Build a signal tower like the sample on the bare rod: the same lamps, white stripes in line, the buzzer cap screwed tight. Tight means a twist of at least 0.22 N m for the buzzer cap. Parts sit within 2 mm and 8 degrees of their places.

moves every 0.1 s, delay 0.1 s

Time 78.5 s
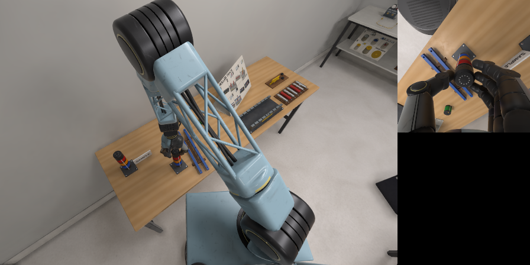C556 R469726366500600499407500536043t500467675i530527677m500534678r470526677e477548328

R499500504501560499500i500499500
R500500504501558500500t500510498r500499500
R501500505501555500500
R502500504501553500500e477511480
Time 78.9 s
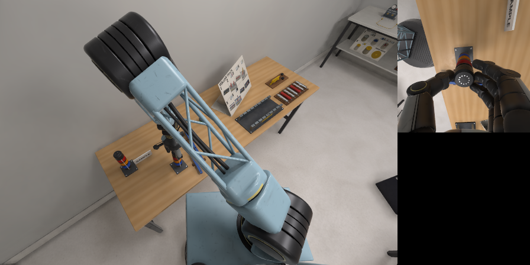C556 R469726366500600499457501590043t500467676i530526677m500533678r470526677e470550321

R502500504501551499500
R503501504501550499500t500510498
R503501504501550500500t500509498i500501500r500501500
R504500503501549500500m500493499e483512484
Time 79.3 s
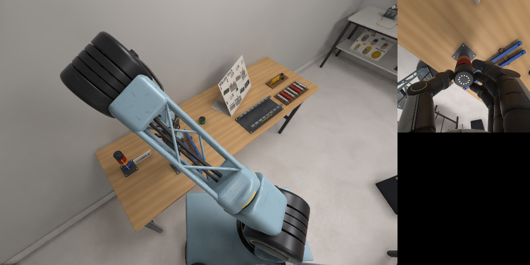C556 R468726367500600500538500592043t500467676i530526677m500533678r470525677e459556311

R504500502500548500500t500508498e483513483
R504501502500547500500t500509498e484513485
R504501502501546499500
R504500501501546499500
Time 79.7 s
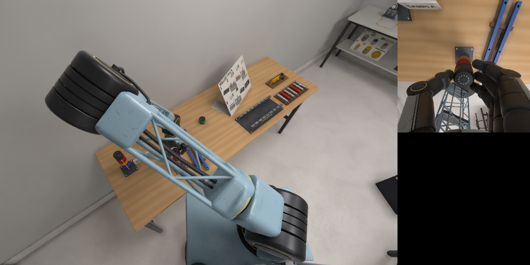C556 R469726367500600499584501554044t500466676i530527677m500533678r470526677e455559306

R504501500500545500500t500510498e488511488
R504501500500545500500
R504500499500545499500
R504501499500545499500e490510489
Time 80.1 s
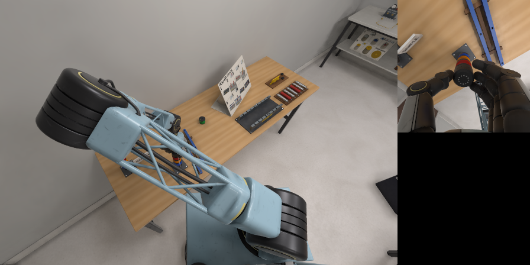C556 R469726367500600500599500484044t500466676i530527677m500533678r470526677e449564300

R503501499500544500500e490511489
R503501499500544500500e486515485
R503501498500544500500e486516485
R502501498500543499500
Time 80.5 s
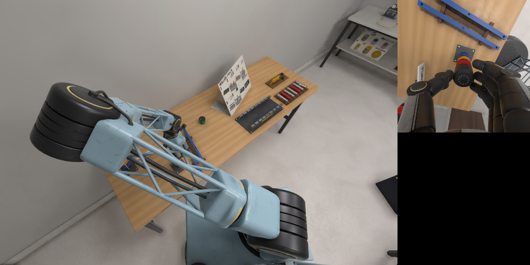C556 R469726367500600500569500428043t500466676i530527677m500533678r470526677e444570294

R502501498500543499500e493509491
R501501498500543500500e494509492
R501501498500544500500e490515487
R501501498500541500500t500507498m500495499e490515487
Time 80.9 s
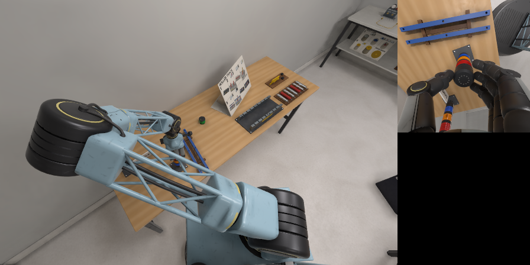C556 R470726366500600500514500401043t500466676i530527677m500533678r470526677e441574290

R500501498500527500500t500502500m500498500
R500501499500512500500t500499500m500501500
Ri500501500r500501500
Rt500499500i500502500m500501500r500502500
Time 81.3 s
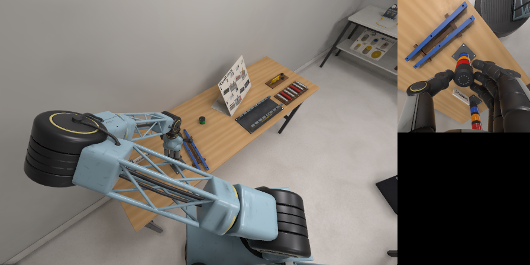C556 R470726366500600500481500402046t500465676i530527677m500534678r470526677e439576288

R500500500t500499500i500502500m500501500
Rt500497500i500504500m500503500r500504500
Rt500493500i500509501m500506500r500509501
Rt500491500i500511501m500507500r500511501
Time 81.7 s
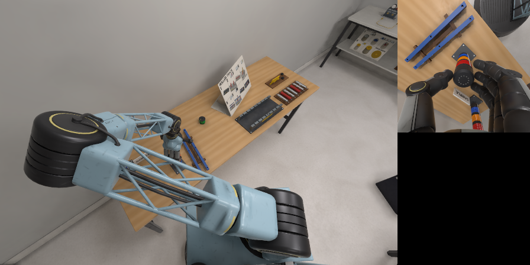C556 R470726366500600500481500402052t500462676i530531677m500537678r470531677e439576288

Rt500495500m500504500
Rt500503499i500498500m500497499r500498500
Rt500508500i500495500m500492500
Rt500511500m500489500
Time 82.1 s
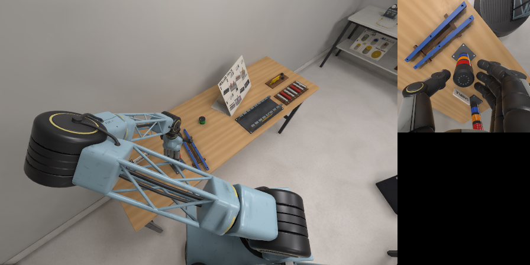C556 R470726366500600500481500402054t500460676i530536678m500537678r470535678e439576288

Rt500505500i500495500m500495500r500495500
Ri500499500m500499500r500499500
Rt500505499i500498500m500497499r500498500
Rt500510497i500496499m500494498r500497499
Rt500515496i500494499m500492498r500494499
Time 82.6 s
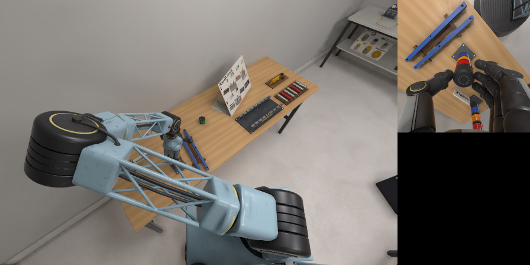C556 R470726366500600500481500402044t500466676i530531678m500533678r470531678e439576288

Rm500492498
Rt500514496i500495499m500489498r500495499
Ri500496499m500488498r500496499
Rt500512497r500498500
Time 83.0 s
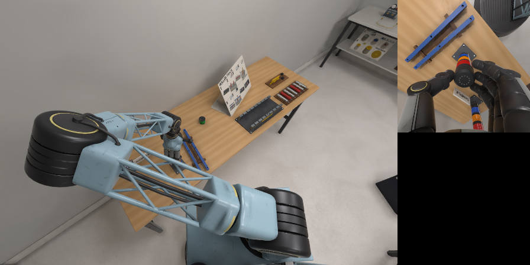C556 R470726366500600500481500402043t500468676i530524676m500534678r470524677e439576288

Rt500511497i500499500m500489498
Rt500508498i500501500m500492499r500501500
Rt500503499i500501500m500497500
Rt500499500m500501500
hold
Ri500501500m500501500r500501500
Rt500500499i500502500m500501500r500502500
Rt500498500i500504500m500503500r500503500
Rt500494500i500509501m500506500r500509501
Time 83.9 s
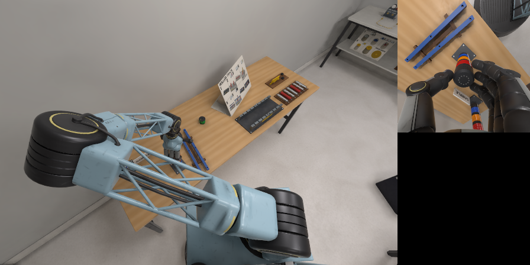C556 R470726366500600500481500402048t500464676i530527677m500536678r470527676e439576288

Rt500491500i500513501m500508500r500512501
Rm500505500r500511501
Rt500497500i500507501m500501500
hold
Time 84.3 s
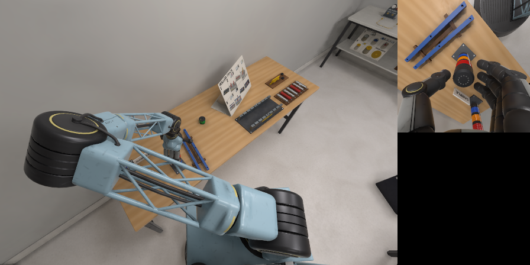C556 R470726366500600500481500402061t500457676i530540678m500542678r470539678e439576288

hold
hold
R501500500500483500500e501499502
R501500500500465500500
R500500500500457500500e504494505
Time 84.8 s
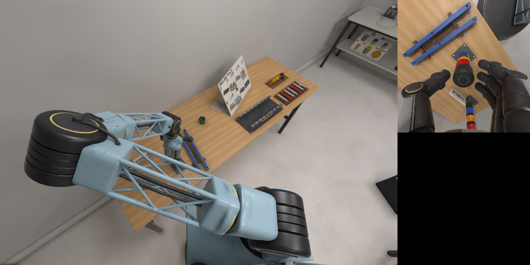C556 R470726366500600500506500400061t500457676i530540678m500541678r470540678e440575289

R500499500500457500500
R500499500500458500500e504494505
R500499500500458500500
R500500500500457500500e504495505
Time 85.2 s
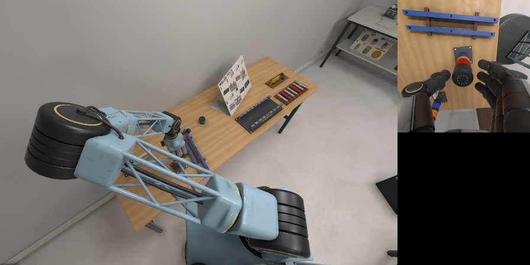C556 R470726366500600500557500418061t500457676i530540678m500541678r470540678e441573291

R500500500500457500500
R500500500500458500500e505494506
R500499501500458500500
R501500501500458500500e506493508
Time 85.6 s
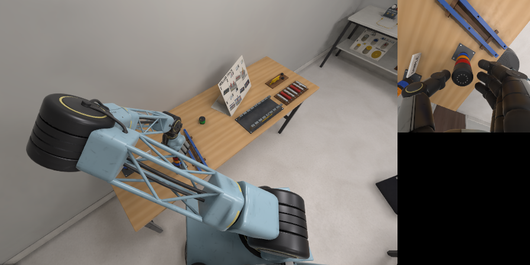C556 R470726366500600500595500468061t500457676i530540678m500541678r470540678e443570293

R500500500500458500500
R500500500500457500500e506492508
R500499500500457500500
R500500500500458500500e508492509
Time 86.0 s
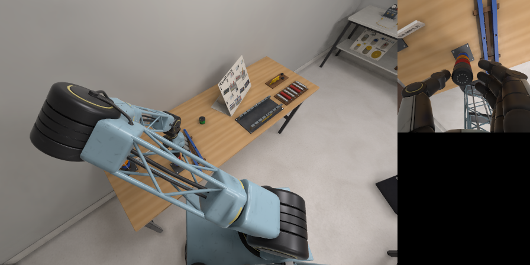C556 R470727366500600500593500537061t500457676i530540678m500541678r470540678e447566298

R501500500500458500500
R501499500500457500500e509491510
R500499501500456500500
R500500500500456500500
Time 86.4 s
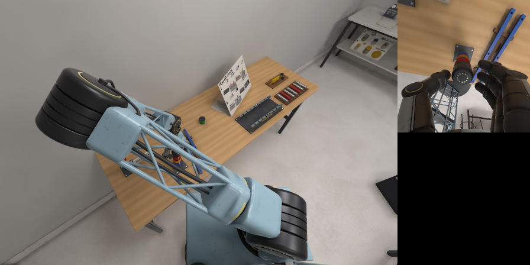C556 R470726366500600500559500581061t500457676i530540678m500541678r470540678e450563301

R500500501500456500500e512491512
R501499501500456500500
R500500499500456500500
R500499500500455500500e513490514
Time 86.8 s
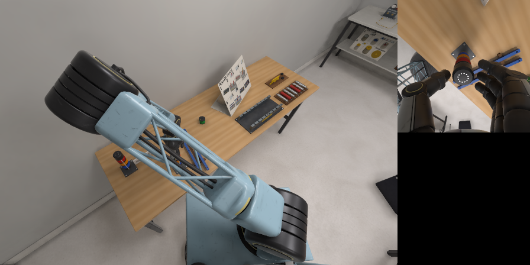C556 R470726367500600500498500600061t500457676i530540678m500541678r470540678e455559307

R501500500499454500500
R500500500500453500500
R500500501500453500500
R501499501500452500500e517492515
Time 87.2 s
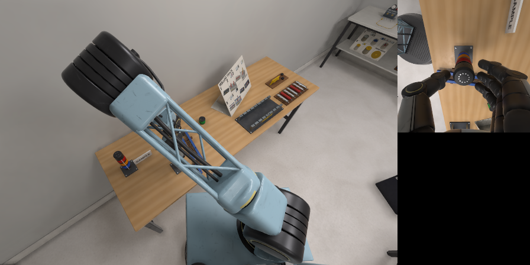C556 R470727367500600500428500570061t500457676i530540678m500541678r470540678e464553316

R500499500500450500500
R500499500500447500500
R501500501500444500500
R501500501500443500500e521494519
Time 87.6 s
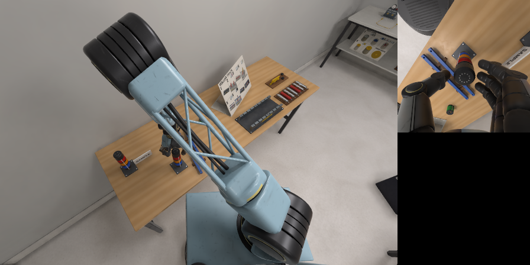C556 R470726367500600500400500510061t500457676i530540678m500541678r470540678e470550322

R499500500500443500500
R499500499500443500500
R501499501500443500500
R501499501500443500500
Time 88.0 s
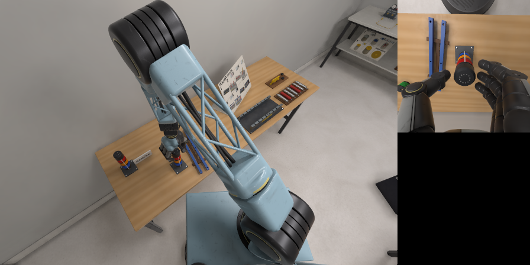C556 R470726367500600500435500424061t500457676i530540678m500541678r470540678e481547332

R500499500500443500500e515498513
R499500500500443500500t500503501i500496500m500496500r500497501
R500500500500444500500t500507501i500493500m500492500r500494501
R500500500500456500500t500510500i500495500m500490500r500490500
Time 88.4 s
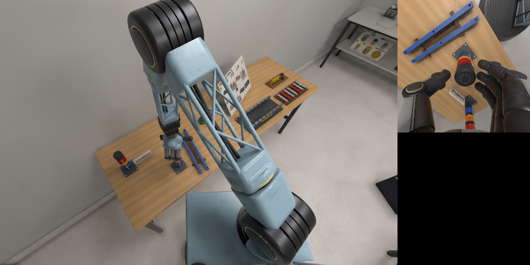C556 R469727367500600500514500401055t500460676i530537678m500538679r470537678e488547337

R500500500500478500500t500506500i500495500m500494500r500494500
R500500500t500502500i500499500m500498500r500499500
Rt500503499i500498500m500497499r500500499
Rt500508498i500496499m500494498r500497499
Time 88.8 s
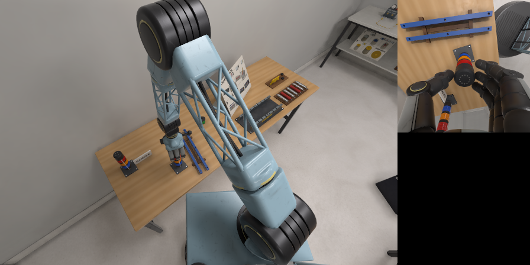C556 R469726367500600500533500406047t500465676i530533678m500536679r470532678e490547339

R501500500500514500500t500513496i500493498m500491497r500494498
R501500499500536500500t500512496r500494499e490500492
R501500499500552500500t500513496i500494499m500488498r500494499
R501499498500557500500t500512497e483501485
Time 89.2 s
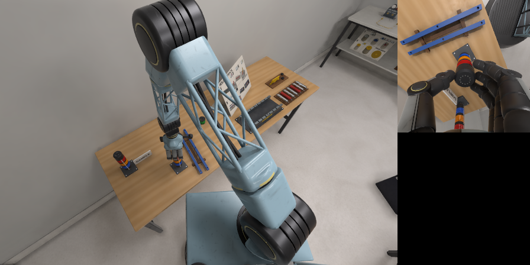C556 R470727367500600500489500401043t500469675i530526676m500536678r470526677e486547336

R500499498500558500500m500487498r500497500
R499499498500558500500e480502483
R499499499500558500500t500509498m500489498r500500501
R499500499500558500500t500507498i500502500m500490498r500501500e477504480
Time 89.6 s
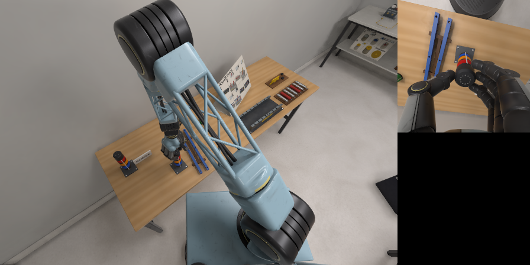C556 R470727366500600499424500435043t500469675i530524676m500536679r470523677e481548332

R498500500501557500500t500506499i500503501m500491499r500502501
R498500500501556499500t500504499m500492499r500503500
R498500501500555499500i500503501
R498500501500552500500t500504499r500502500e477509478
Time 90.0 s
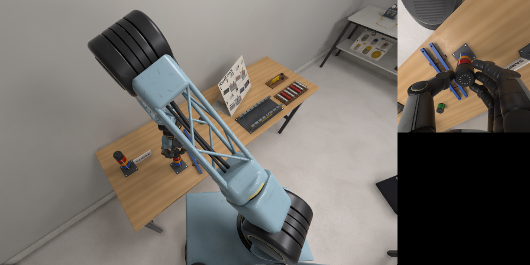C556 R469727366500600500401500513044t500468676i530526677m500535679r470526677e472550323

R499500502501550500500
R500500502501549500500t500507498i500499500e478511479
R500500502500549500500t500509498m500492498r500499500
R499500502500547500500
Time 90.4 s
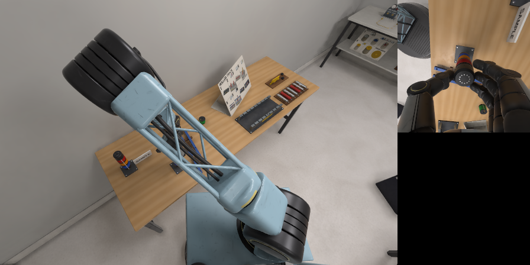C556 R469726366500600500443500582044t500467676i530527677m500534679r470527677e461555313

R500500502500546500500e482512483
R500500502500545500500
R500500502500544499500
R501500503501544499500t500508498e485512484
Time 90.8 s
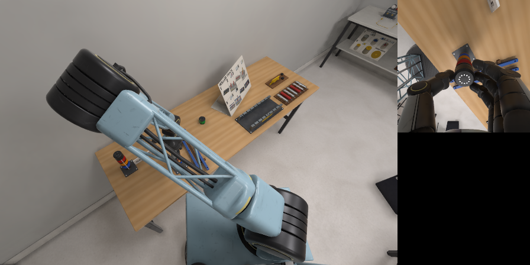C556 R469726366500600499498501600044t500467676i530527677m500534679r470526677e456558308

R501500502501544500500m500493499
R501500502500543500500t500508498m500494499r500501500e488512488
R501501503500543500500
R502500502500543499500e489511489
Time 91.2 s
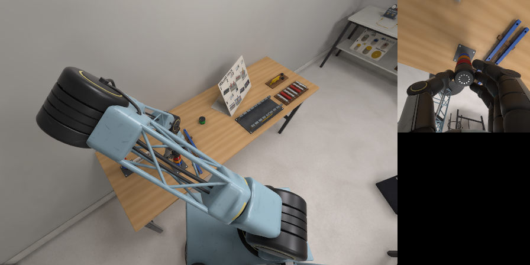C556 R468726366500600500565501576044t500467676i530527677m500534679r470526677e449564300

R502500502500543499500
R502501502500543500500e491510491
R503500502501543500500
R503500502501542500500e492510491
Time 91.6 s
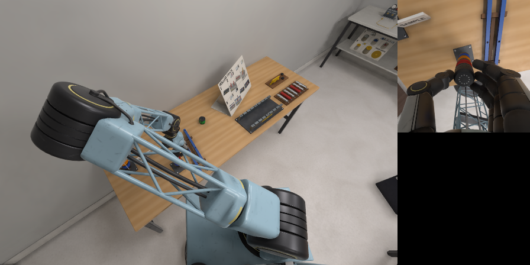C556 R468726367500600500595500530044t500467676i530527677m500534679r470527677e446567297

R503501502500543500500
R503500502500543500500e493510493
R503500501500543499500
R503500501500543499500e494509494
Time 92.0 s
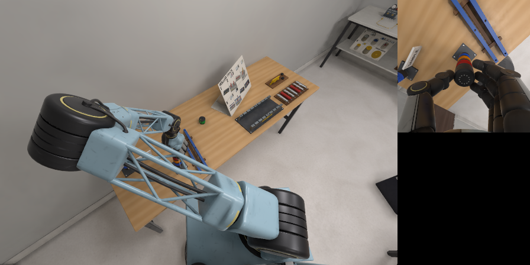C556 R469726367500600500592500460044t500467676i530527677m500534679r470527677e443571293

R503501501500543500500e495508496
R503501500500542500500
R504500500500542500500m500492498r500499500e495508495
R504500500500543500500e494509494
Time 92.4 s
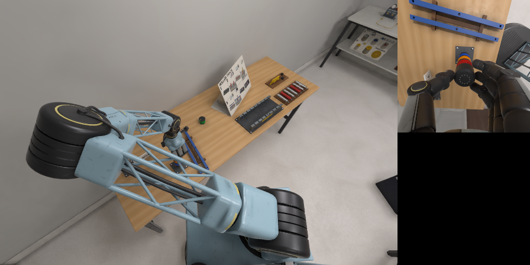C556 R469726367500600500557500418044t500468676i530527677m500535679r470527677e441573291

R503500499500537500500t500504499m500495499e496507495
R503500500500521499500t500501500m500499500r500501500
R502500500500508499500t500499500i500501500m500501500
Rr500502500
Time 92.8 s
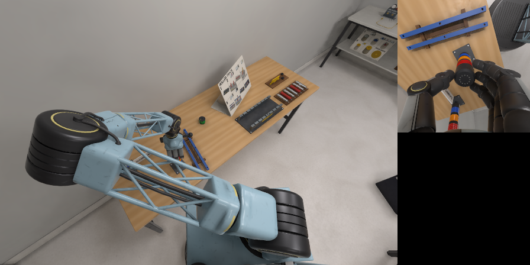C556 R469726367500600500518500402045t500467676i530527677m500536679r470526677e440576289

Rt500499500i500502500m500501500r500502500
Rt500498500i500502500r500502500
Rt500495500i500505500m500504500r500505500
Rt500491500i500510501m500506500r500510501
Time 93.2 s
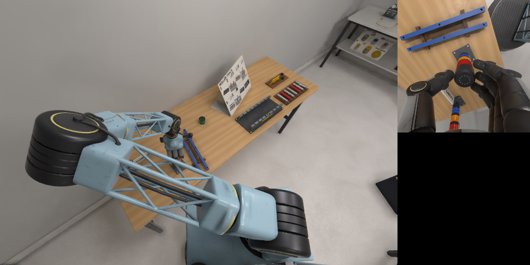C556 R470726367500600500517500401050t500465676i530529677m500538679r470529677e439576289

Ri500510501r500510501
R501500500t500495500i500508500m500502499r500508500
Ri500504500m500500499r500504500
R501500500500493500500m500499500e506491508
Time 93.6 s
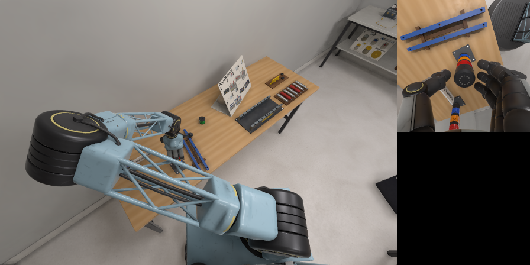C556 R470726367501600500517500402060t500458676i530540678m500542678r470540678e439576289

R500500499500477500500m500499500e520472525
R501500500500463500500e534458540
R501499501500457500500e533465536
R500498501499456500500
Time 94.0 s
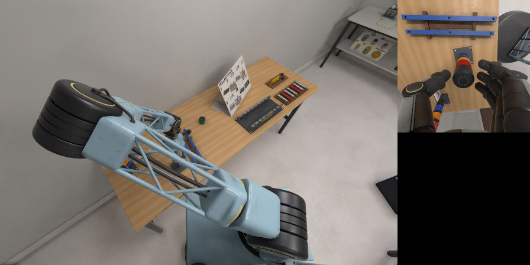C556 R470727367500600500560500420060t500458676i530540678m500541678r470540678e450563302

R498499499499456500500
R498499499500456500500e512489513
R501500501500456500500
R501500500500455500500e514490515
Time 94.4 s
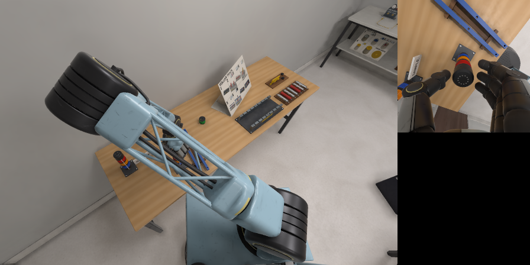C556 R470727367501600500596500473060t500458676i530540678m500541678r470540678e456558308

R500500500500453500500
R501499500500453500500
R501499500499452500500e518490517
R500500500499451500500
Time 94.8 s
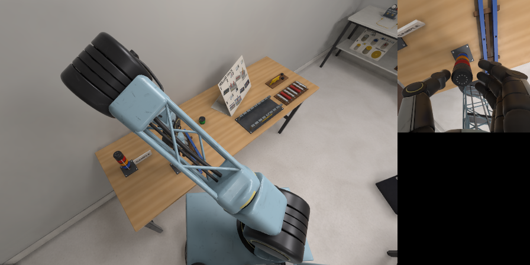C556 R470727367501600500591499541060t500458676i530540678m500541678r470540678e463554315

R499500500500449500500
R500499501500448501500e521491520
R501499500499446500500
R500500500499444500500
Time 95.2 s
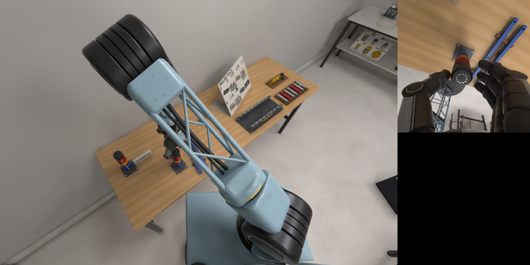C556 R470727367500600500546500589060t500458676i530540678m500541678r470540678e469551321

R499500500500444500500
R501499501500444500500
R501499500499444500500
R500500500499444500500
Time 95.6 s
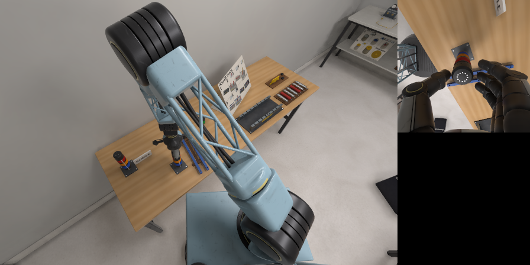C556 R469727367501600500464500593060t500458676i530540678m500541678r470540678e478549329

R500500500500444501500
R500500500500444501500
R500500500500444500500
R500500500500444500500
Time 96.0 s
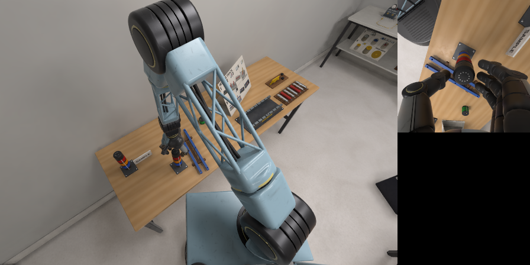C556 R469727367500600500407500536060t500458676i530540678m500541678r470540678e486547336

R500500500500444500500
R501499500500444500500
R500499500500444500500
R500500500499444500500e516502512
